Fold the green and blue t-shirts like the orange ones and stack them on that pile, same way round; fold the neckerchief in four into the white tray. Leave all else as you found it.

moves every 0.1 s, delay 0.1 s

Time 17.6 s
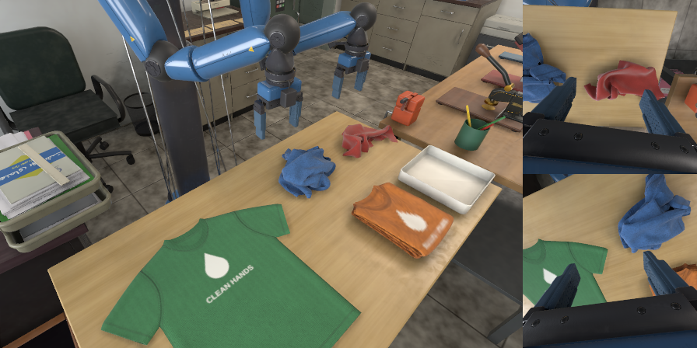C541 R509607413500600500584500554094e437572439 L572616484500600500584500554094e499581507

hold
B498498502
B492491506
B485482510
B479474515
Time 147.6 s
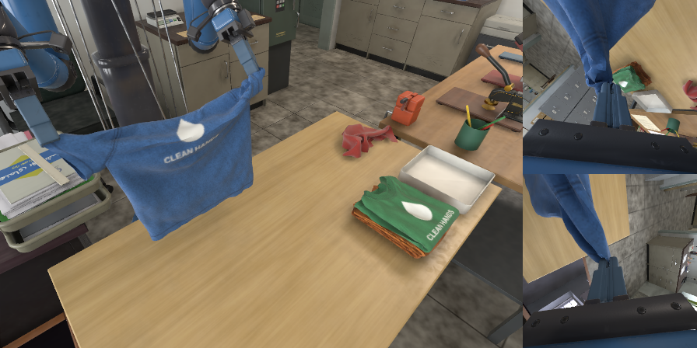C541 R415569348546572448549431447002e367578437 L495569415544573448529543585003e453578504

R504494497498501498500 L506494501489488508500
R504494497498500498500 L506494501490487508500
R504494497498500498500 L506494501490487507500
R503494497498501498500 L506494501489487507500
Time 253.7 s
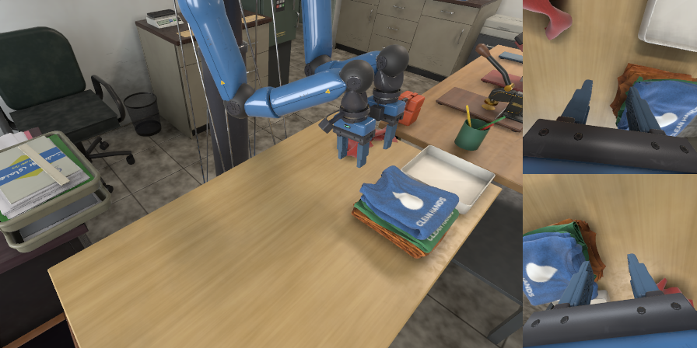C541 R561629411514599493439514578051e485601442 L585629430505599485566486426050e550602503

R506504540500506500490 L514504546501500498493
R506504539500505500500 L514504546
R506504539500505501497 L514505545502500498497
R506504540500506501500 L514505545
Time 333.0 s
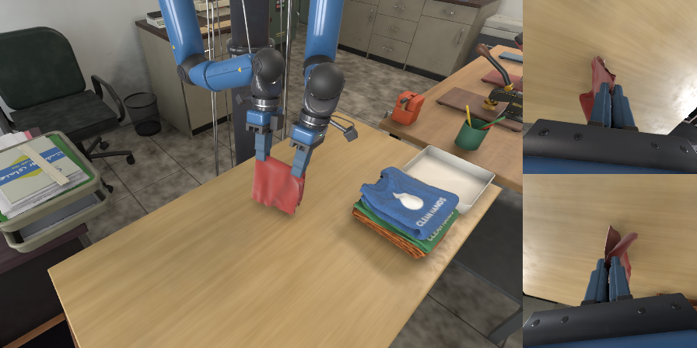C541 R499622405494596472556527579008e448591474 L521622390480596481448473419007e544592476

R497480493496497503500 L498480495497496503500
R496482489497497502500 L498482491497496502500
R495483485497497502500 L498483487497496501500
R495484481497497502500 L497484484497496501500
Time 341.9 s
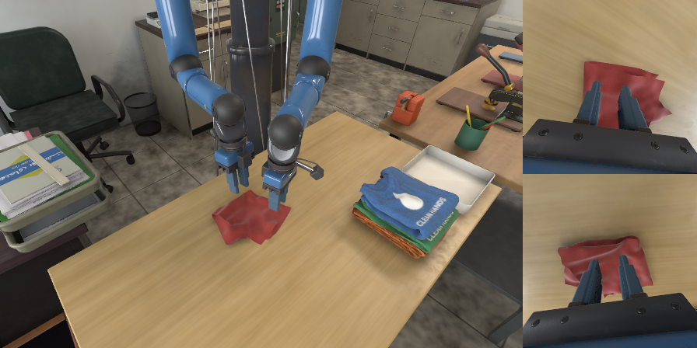C541 R482645398507599490569503572028e442592475 L508649387497600500448498414028e536588462

R465498466501513498500 L475499468501504497500
R470499470501510498500 L478499472501503498500
R477500478500507499500 L483499479501502498500
R488499488500504500500 L491499489500501499500
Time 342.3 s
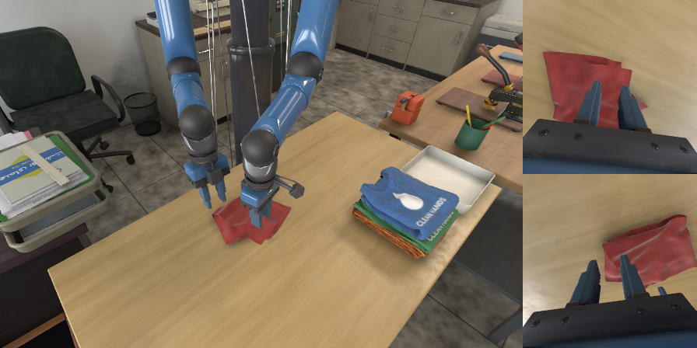C541 R467645384509599490582498558032e442590467 L497649373502600503443503418028e527580445

R497499497500501500503
R500499501
hold
R500500500499500501496
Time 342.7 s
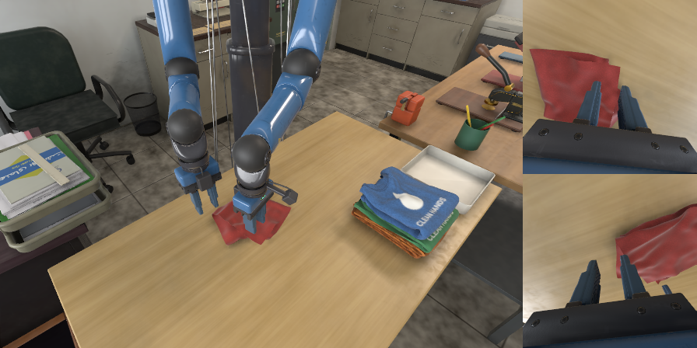C541 R464645381510599490584498555034e442590465 L495649370503600503443504418028e525577441

hold
R500500500500500500500
R500499500500500500505
hold
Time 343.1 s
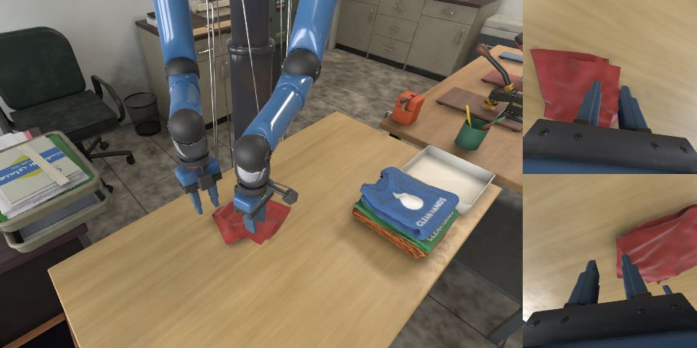C541 R464645381509599489584499555030e442590465 L495649370502600503443504418028e525577441

hold
hold
hold
L500499500
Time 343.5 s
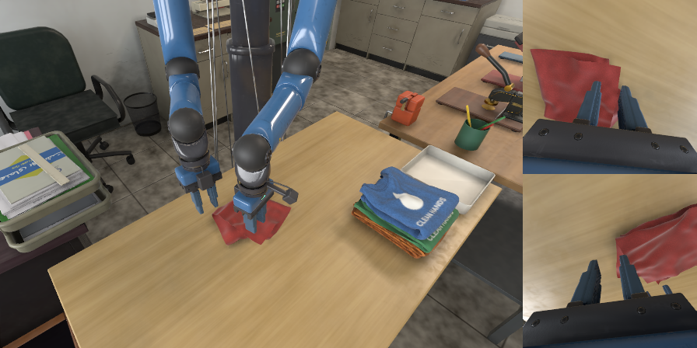C541 R464644381509599489584499555030e442590465 L495649370502600503443504418028e525577441

hold
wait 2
L502508499499498501500
L503517496499495501503
L503522495499493501500
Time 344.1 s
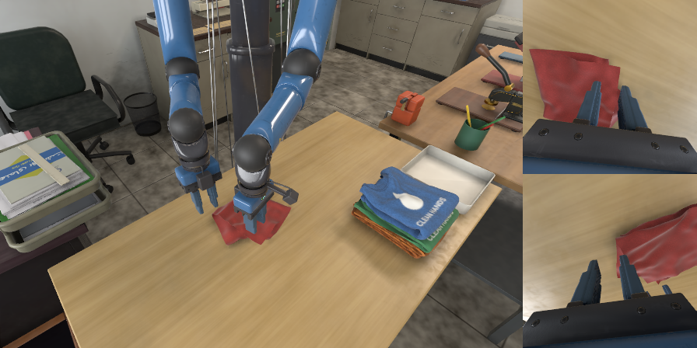C541 R464644381509599489584499555030e442590465 L495650370502600502444503417028e525577441

L502522495498493502500
L501518498498495502495
R500500501 L500513500
L500508500
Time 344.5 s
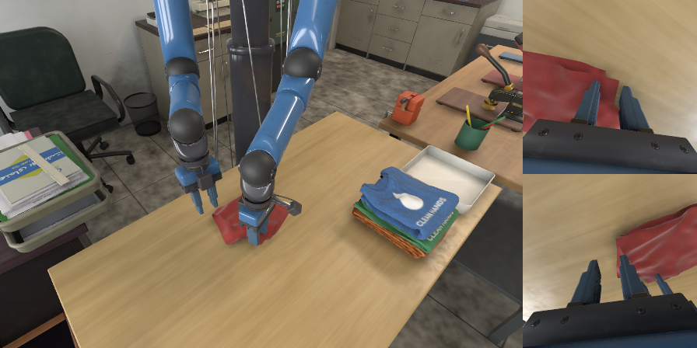C541 R464644381509599489584499555030e442590465 L496660368500600501452500412031e525576438

L500504500
L500504500
hold
hold
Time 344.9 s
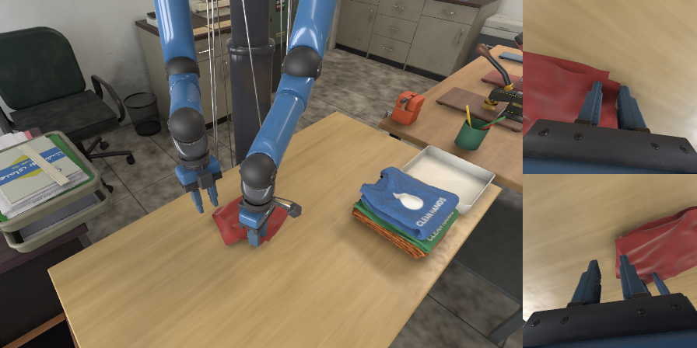C541 R464644381509599489584499555030e442590465 L496661368499600500452500412026e525575437

hold
hold
L501504501500500499493
L501504502500500499490
L502504503
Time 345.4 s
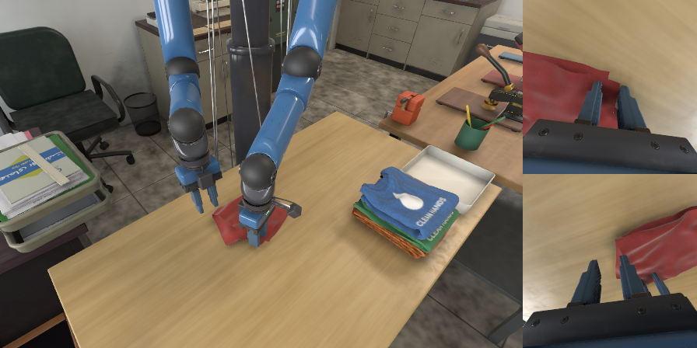C541 R464644381509599489584499555030e442590465 L496661368500600501452501412026e525575437

L502504504499501500490
L502504504
L502504503499500500492
L502504503
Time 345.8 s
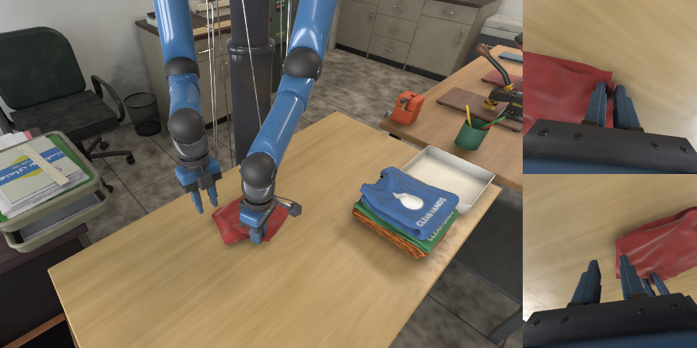C541 R464644381509599489584499555030e442590465 L497661369500600500451500413016e525576439

L502504503500500500495
L502504504
L502504503
hold
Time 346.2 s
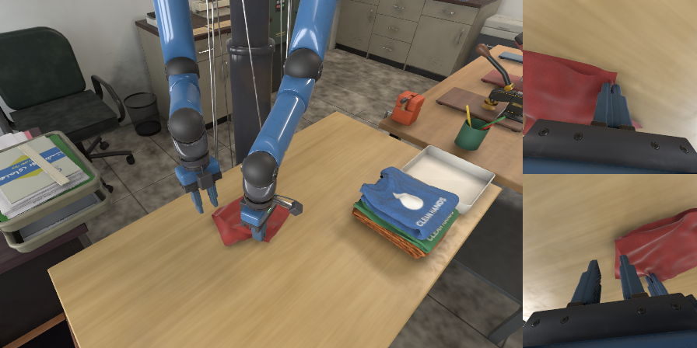C541 R464644381509599489584499555030e442590465 L497661370499600500452500412002e526577440

hold
hold
R501500499501501500500 L502499504500499499500
R501501498501501500505 L503493504499499498500
R502501497501501500500 L503485505498498498500
